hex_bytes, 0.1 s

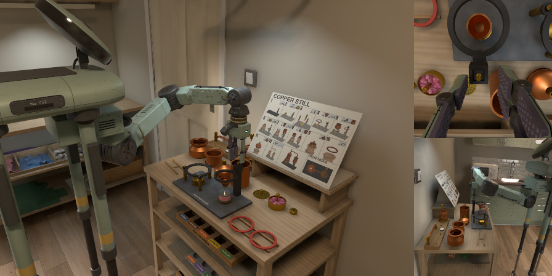R 120 525 1090, 0 100 0, -62 0 79, 40. Base. Camera 715, 0 38 93, 100 0 0

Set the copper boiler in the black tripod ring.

7C48D87758047FD81C563800800800
